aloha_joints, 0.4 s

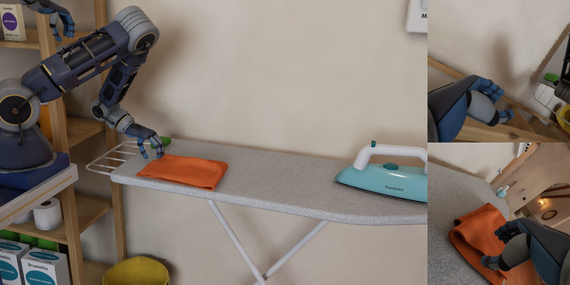R joints 46 59 45 134 73 -91 -7, 544 -329 929, 4 -30 -95, -1 -95 30, 45, tips 12 10 104, 18 68 105, 3 68 105, -10 68 102. L joints -73 -21 -25 126 126 -44 -113, 519 -53 1296, 17 -3 -98, -97 18 -18, 31, tips 12 -18 104, 18 -61 105, 3 -61 105, -11 -61 103. Torso joints 629. Camera -602 -962 1465, 88 32 -36, 35 -94 0
[-1.277, -0.364, -0.430, 2.194, 2.204, -0.776, -1.975, 0.38, 0.012, -0.018, 0.104, 0.018, -0.061, 0.105, 0.003, -0.061, 0.105, -0.011, -0.061, 0.103, 0.806, 1.031, 0.784, 2.330, 1.275, -1.584, -0.114, 0.56, 0.012, 0.010, 0.104, 0.018, 0.068, 0.105, 0.003, 0.068, 0.105, -0.010, 0.068, 0.102, 0.629]

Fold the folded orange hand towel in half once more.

[-1.278, -0.363, -0.430, 2.193, 2.206, -0.778, -1.976, 0.38, 0.012, -0.017, 0.104, 0.018, -0.061, 0.105, 0.003, -0.061, 0.105, -0.011, -0.061, 0.103, 0.699, 1.088, 0.749, 2.296, 1.324, -1.685, -0.070, 0.55, 0.012, 0.010, 0.104, 0.018, 0.068, 0.105, 0.003, 0.067, 0.105, -0.010, 0.069, 0.102, 0.629]
